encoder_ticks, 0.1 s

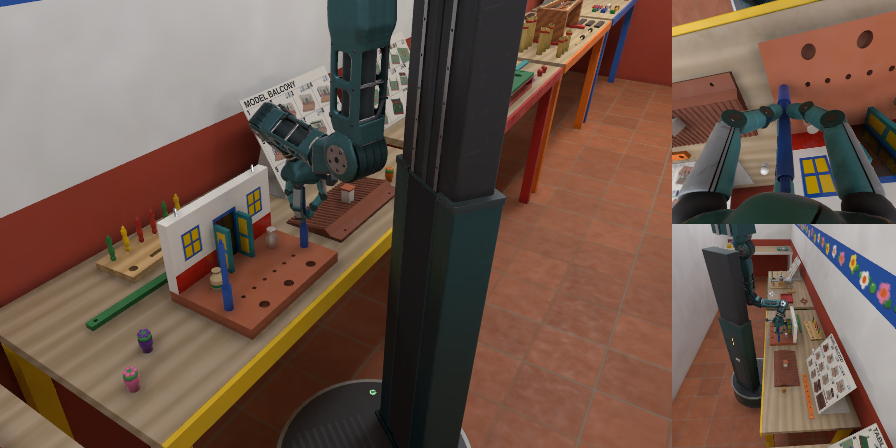R joints 69 -7 100 -37 -108 -72, 103 -236 122, 1 0 -100, 100 -7 1, 8, tips 0 -12 152, 11 6 152, -11 6 152. Torso joints 842. Base. Camera 424 821 774, -30 -79 -53, -94 35 0
2834,1968,3188,1623,820,1228,8,0,-12,152,11,6,152,-11,6,152,842,0,0,2048

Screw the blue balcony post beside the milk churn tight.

2849,1986,3173,1639,779,1274,0,0,-10,151,8,5,151,-8,4,151,842,0,0,2048
